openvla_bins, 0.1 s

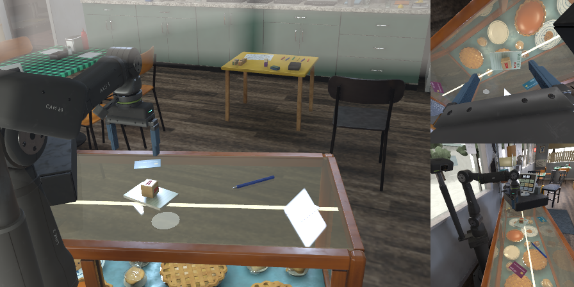R -206 10 1118, 4 90 44, -94 -12 33, 110. Camera 676, -3 -90 -44

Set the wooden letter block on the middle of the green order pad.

128 128 128 128 128 128 255
